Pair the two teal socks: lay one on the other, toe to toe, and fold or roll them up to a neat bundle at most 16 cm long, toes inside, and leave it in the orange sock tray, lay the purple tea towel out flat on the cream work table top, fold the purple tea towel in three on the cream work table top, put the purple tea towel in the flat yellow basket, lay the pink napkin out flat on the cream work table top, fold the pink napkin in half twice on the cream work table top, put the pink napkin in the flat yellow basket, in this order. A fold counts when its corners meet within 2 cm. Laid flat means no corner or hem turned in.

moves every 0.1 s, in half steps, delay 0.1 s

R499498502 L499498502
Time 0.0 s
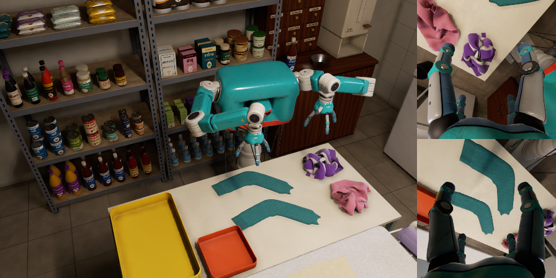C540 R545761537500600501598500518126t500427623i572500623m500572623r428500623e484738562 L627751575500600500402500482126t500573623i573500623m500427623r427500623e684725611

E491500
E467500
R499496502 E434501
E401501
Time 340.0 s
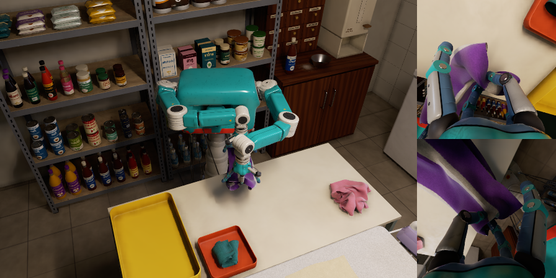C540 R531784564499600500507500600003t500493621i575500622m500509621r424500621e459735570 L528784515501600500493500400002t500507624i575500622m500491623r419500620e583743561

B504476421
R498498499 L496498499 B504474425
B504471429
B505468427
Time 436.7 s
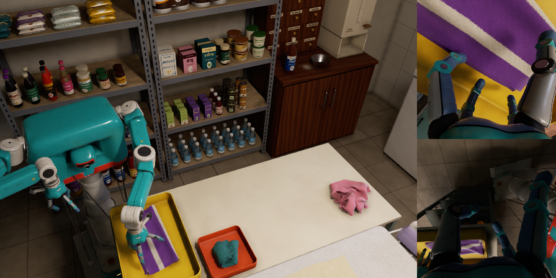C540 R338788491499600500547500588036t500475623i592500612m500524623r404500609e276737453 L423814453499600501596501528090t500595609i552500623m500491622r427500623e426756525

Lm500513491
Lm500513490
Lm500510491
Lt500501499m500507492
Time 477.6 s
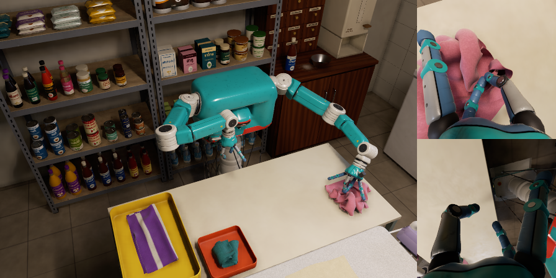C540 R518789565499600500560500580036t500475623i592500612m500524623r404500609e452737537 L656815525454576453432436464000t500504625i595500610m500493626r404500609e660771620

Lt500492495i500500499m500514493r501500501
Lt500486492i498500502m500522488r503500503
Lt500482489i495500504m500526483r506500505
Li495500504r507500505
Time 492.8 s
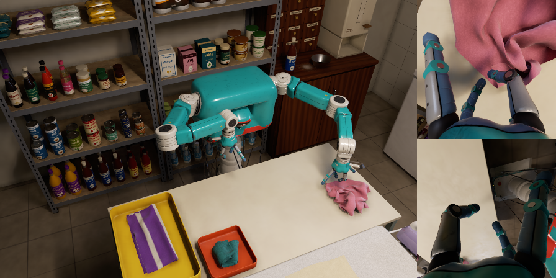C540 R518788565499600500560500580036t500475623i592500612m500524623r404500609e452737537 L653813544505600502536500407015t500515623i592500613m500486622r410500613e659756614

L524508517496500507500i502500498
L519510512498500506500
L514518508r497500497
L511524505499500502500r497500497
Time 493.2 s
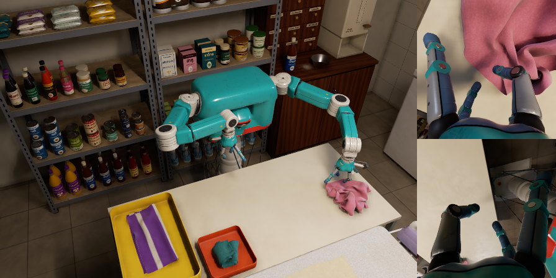C540 R518788565499600500560500580036t500475623i592500612m500524623r404500609e452737537 L658816547500600501536500407033t500524623i590500614m500477624r407500611e662758619

L507522504i504500497
L503514505r497500497
L499504502
Li503500497
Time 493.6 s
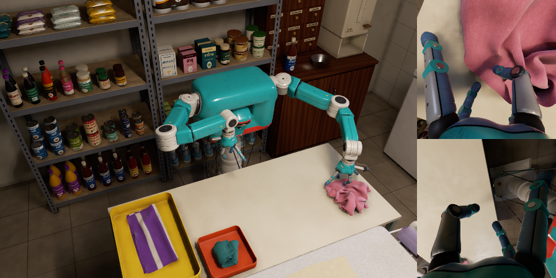C540 R518789565499600500560500580036t500475623i592500612m500524623r404500609e452737537 L660821548500600500536500407034t500524623i593500612m500476624r407500611e663760620

Li503500497
L499496502i503500497
hold
L499500502
L500502500
L500506500
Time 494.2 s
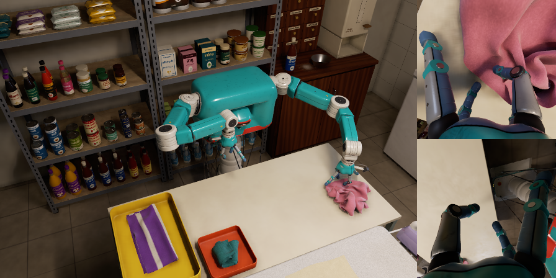C540 R518789565499600500560500580036t500475623i592500612m500524623r404500609e452737537 L660821548500600500536500407034t500524623i593500611m500476624r407500611e663760620

L499506502
L499506502
L499504502
hold
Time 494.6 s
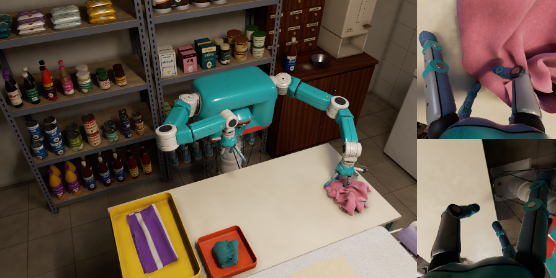C540 R518789565499600500560500580036t500475623i592500612m500524623r404500609e452737537 L660823547500600500536500407034t500524623i593500611m500476624r407500611e662761619

hold
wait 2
L500500500t500495500m500506500r497500497
hold
Lt500495500m500506500
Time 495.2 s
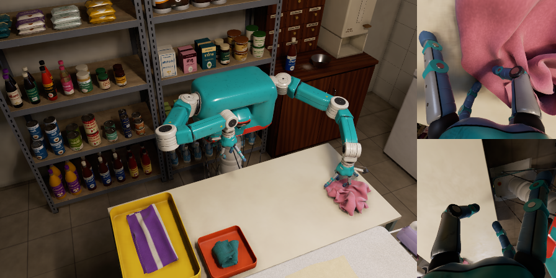C540 R518788565499600500560500580036t500475623i592500612m500524623r404500609e452737537 L660823547500600500536500407027t500520623i593500611m500480624r407500611e662761619

Lt500495500m500506500
Lt500495500m500506500
Lt500495500m500506500
Lt500495500m500506500
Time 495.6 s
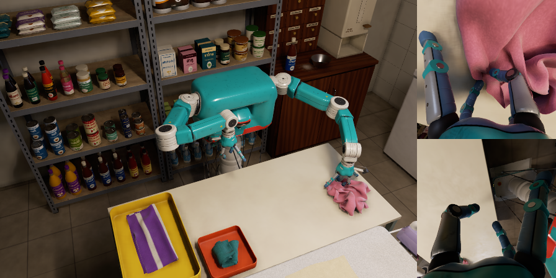C540 R518789565499600500560500580036t500475623i592500612m500524623r404500609e452737537 L660823547500600500536500407015t500514623i593500611m500486624r407500612e662761619

Lt500495500m500506500
Lt500495500m500506500
Lt500495500m500506500
Lt500495500m500506500
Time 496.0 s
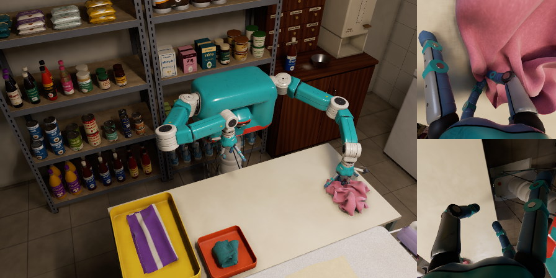C540 R518789565499600500560500580036t500475623i592500612m500524623r404500609e452737537 L660823547500600500536500407003t500508623i593500611m500492624r407500612e662761619

Lt500495500m500507502
Lt500494499m500508501
L500504500m500508499
L498500501t500489494i502500498m500514493r497500498
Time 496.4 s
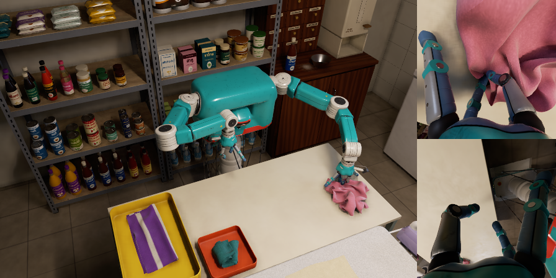C540 R518788565499600500560500580036t500475623i592500612m500524623r404500609e452737537 L660822547500600500536500407000t500509626i594500611m500495627r407500612e662761619

L495486503t500483491i499500500m500522488r500500499
L493470504t500480487i496500503m500528483r503500502
L493454504i495500503r505500504e505488506
L493454504i497500502r505500504
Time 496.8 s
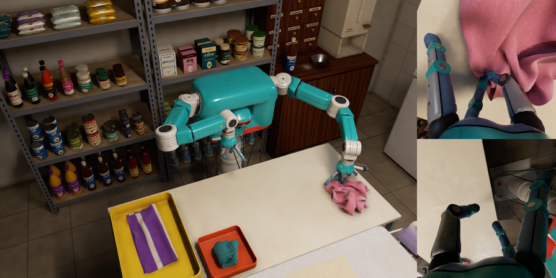C540 R518788565499600500560500580036t500475623i592500612m500524623r404500609e452737537 L659817548500600500536500407000t500509626i587500616m500496627r409500613e663759620

L493462502t500480488i499500501r506500504
L494474500r506500504
L498486501i501500499r506500504
Lr506500503
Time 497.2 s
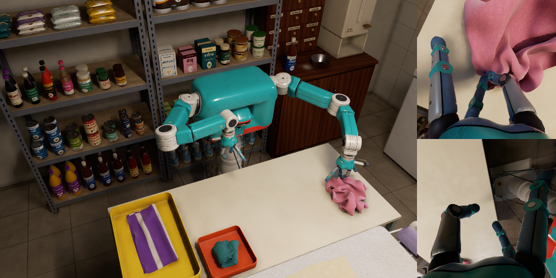C540 R518789565499600500560500580036t500475623i592500612m500524623r404500609e452737537 L657813548500600500536500407000t500508625i585500618m500496627r415500617e663757620

L499496502r505500503
Li497500502r504500502
Li496500502r504500502
L498494501
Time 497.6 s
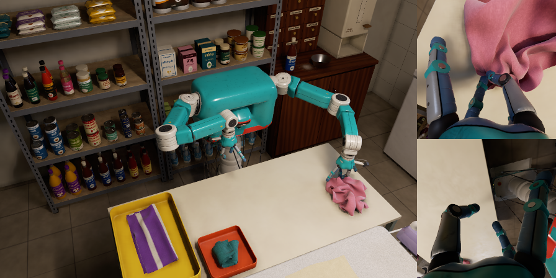C540 R518789565499600500560500580036t500475623i592500612m500524623r404500609e452737537 L658813548500600500536500407000t500508625i583500619m500496627r421500621e663757620

L491480502496500499500r503500501
L485464502494500500500i497500501
L477444502492500500500i496500502
L468432501490500499500i496500502
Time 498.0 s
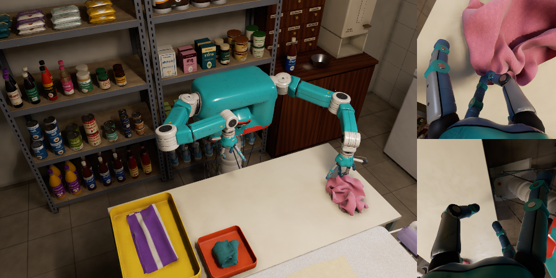C540 R518788565499600500560500580036t500475623i592500612m500524623r404500609e452737537 L655808548500600497536497407000t500508625i579500620m500496627r424500622e664756621

L463422500490500499500
L460418501489500501500i498500501
L460420503489500501500
L460422503487500500500
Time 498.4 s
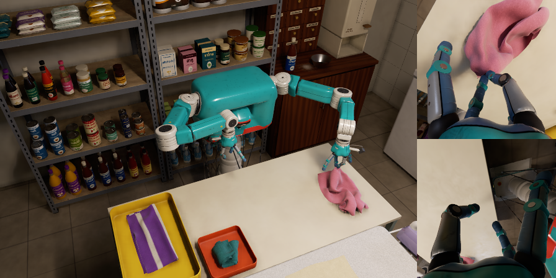C540 R518789565499600500560500580036t500475623i592500612m500524623r404500609e452737537 L647792548500599489536490407000t500508625i576500622m500496627r425500622e665749623

L458422502487500500500
L458420502487500500500
L460422503487500500500
L460422503485500500500
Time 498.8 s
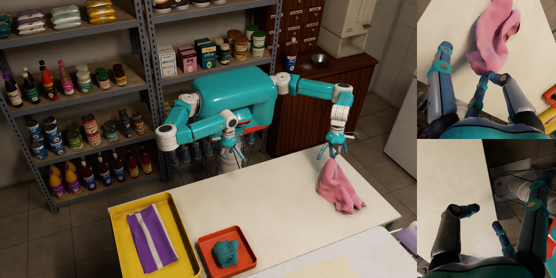C540 R518789565499600500560500580036t500475623i592500612m500524623r404500609e452737537 L637773548500598478536480409000t500508625i576500622m500496627r425500622e665741623

L460422503484500499500
L459422505481500501500
L459422505481500501500
L457420504482500499500
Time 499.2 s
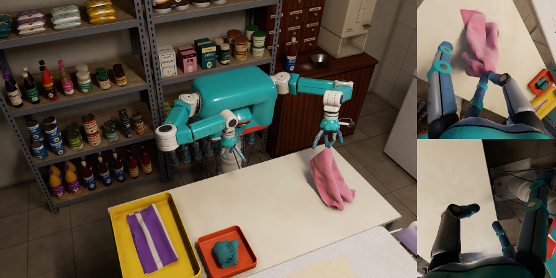C540 R518789565499600500560500580036t500475623i592500612m500524623r404500609e452737537 L630759548500594467537469412000t500508625i576500622m500496627r425500622e664736623

L455418504484500499500
L453416503481500501500
L453416505481500501500
L452416507481500501500
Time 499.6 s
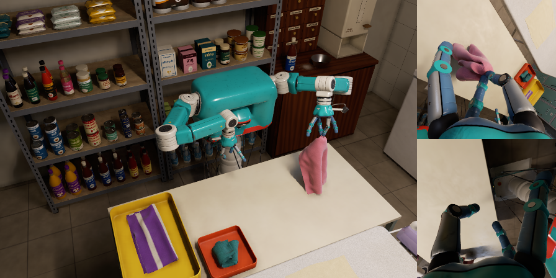C540 R518789565499600500560500580036t500475623i592500612m500524623r404500609e452737537 L620742548500589454537457417000t500508625i576500622m500495627r425500622e662729621

L452418507482500499500
L452420507482500499500
L452424507484500499500
L455430506484500499500
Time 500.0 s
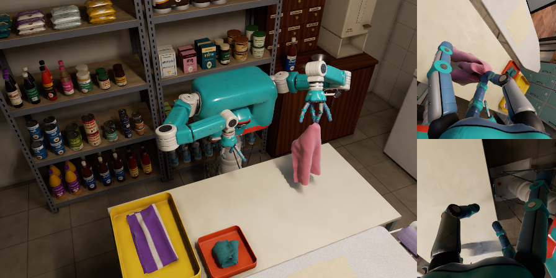C540 R518789565499600500560500580036t500475623i592500612m500524623r404500609e452737537 L609723549501581441536445425000t500507625i576500622m500495627r425500622e655719618

L465444504487500500500
L476458503491500502500t500485491
L489478503
L495490503
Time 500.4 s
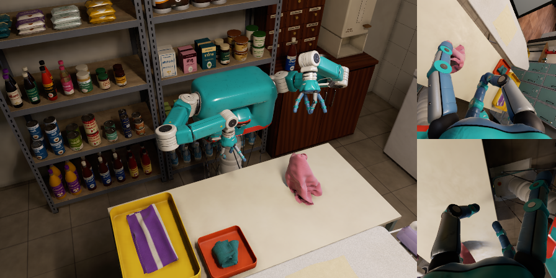C540 R518789565499600500560500580036t500475623i592500612m500524623r404500609e452737537 L603714549500577436537440429000t500504623i576500622m500497626r425500622e652715617

L499496502t500496497i503500498m500508495r497500499
Lt500496498i509500495m500505494r491500496
Lt500495497i512500493m500508492r489500494
Lt500491495i508500496m500515488r493500496 E502495
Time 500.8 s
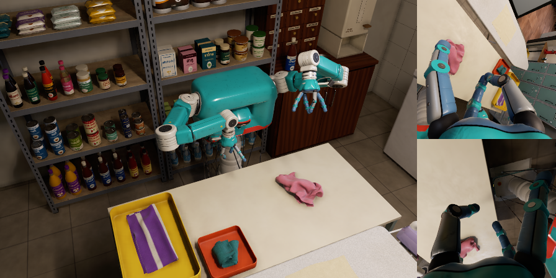C540 R518789565499600500560500580036t500475623i592500612m500524623r404500609e452737537 L603714549500577436537440429000t500504623i581500619m500495626r419500619e652714617

Lt500490495i502500499m500517488r498500499 E510476
Lt500490494i497500502m500519487r502500501 E522445
Lt500492495m500518488 E535413
Lt500494496i497500502m500516490 E544392
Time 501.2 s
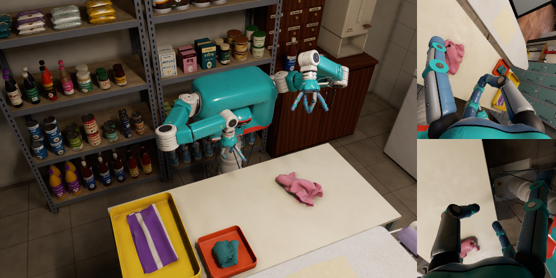C540 R518789565499600500560500580036t500475623i592500612m500524623r404500609e452737537 L603714549500577436537440429000t500501622i584500618m500494625r416500618e652714617

Lt500493496i498500501m500518489r502500501 E545389
Lt500492495i498500501m500519488 E538406
Lr502500501 E524439
Lt500493495m500518488
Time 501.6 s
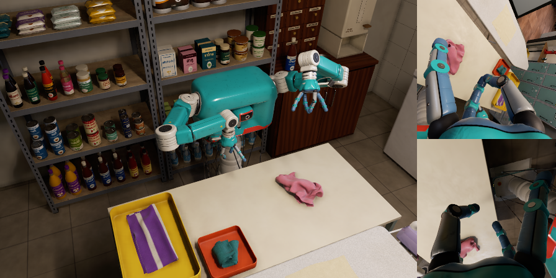C540 R518789565499600500560500580036t500475623i592500612m500524623r404500609e452737537 L603714549500577436537440429000t500501622i582500619m500494625r418500619e652714617

Li499500500m500519488
Lt500492495m500520487
Lt500490494i498500501m500522485r502500501
Li498500501r503500501
Lt500491494m500521486r503500501
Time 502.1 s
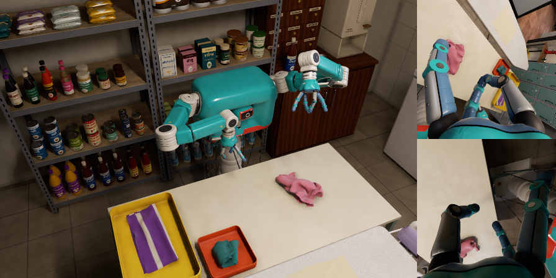C540 R518789565499600500560500580036t500475623i592500612m500524623r404500609e452737537 L603714549500577436537440429000t500500621i579500620m500494625r421500620e652714617

Lt500492495m500520487r501500501
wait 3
E501501
E502514
E506542
E511574
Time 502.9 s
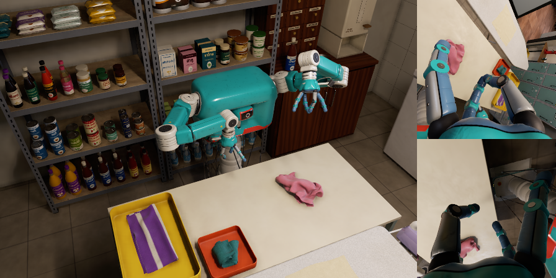C540 R518789565499600500560500580036t500475623i592500612m500524623r404500609e452737537 L603714549500577436537440429000t500500621i579500620m500494625r421500621e652714617

E515599
E516606
E514593
E509563
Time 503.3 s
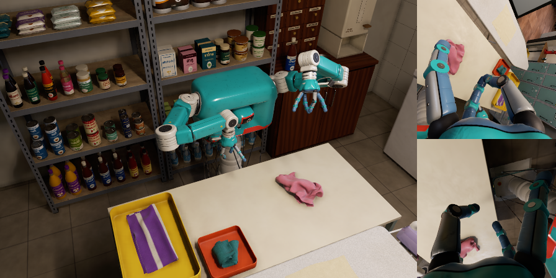C540 R518789565499600500560500580036t500475623i592500612m500524623r404500609e452737537 L603714549500577436537440429000t500500621i579500620m500494625r421500621e652714617

hold
hold
hold
hold
